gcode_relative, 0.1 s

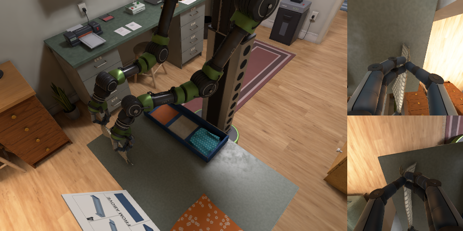R 712 -98 129, 12 0 -99, -99 2 -12, 0, tips 0 -6 146, 12 7 147, -12 6 147. L 712 116 129, 13 0 -99, 99 3 13, 0, tips 0 8 144, 12 -6 145, -12 -4 147. Base. Camera 828 678 950, -38 -52 -77, -75 65 -7

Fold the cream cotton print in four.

G4 P0
